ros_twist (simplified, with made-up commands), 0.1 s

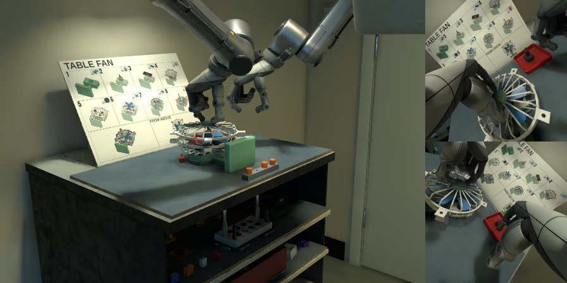R 647 -196 113, 0 1 -100, 79 61 1, 22, tips 15 24 122, 17 78 123, 7 47 80, -11 44 71. L 624 -27 112, 1 0 -100, -99 -13 -1, 15, tips 16 -29 122, 18 -71 124, 7 -48 69, -11 -46 61. Camera -245 675 346, 75 -62 -25, -64 -77 -2

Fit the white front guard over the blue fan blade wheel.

right_twist: {linear: {x: 0.000, y: 0.000, z: 0.000}, angular: {x: 0.00, y: 0.00, z: 0.00}}
right_gripper: {position: 0.023}
right_thumb: {thumb_x: 0.000, thumb_y: 0.000, thumb_z: 0.000}
right_index: {index_x: 0.000, index_y: 0.000, index_z: 0.000}
right_middle: {middle_x: 0.000, middle_y: 0.000, middle_z: 0.000}
right_ring: {ring_x: 0.000, ring_y: 0.000, ring_z: 0.000}
left_twist: {linear: {x: 0.000, y: 0.000, z: 0.009}, angular: {x: 0.00, y: 0.00, z: 0.00}}
left_gripper: {position: 0.000}
left_thumb: {thumb_x: 0.000, thumb_y: 0.000, thumb_z: 0.000}
left_index: {index_x: 0.000, index_y: 0.000, index_z: 0.000}
left_middle: {middle_x: 0.000, middle_y: 0.000, middle_z: 0.000}
left_ring: {ring_x: 0.000, ring_y: 0.000, ring_z: 0.000}
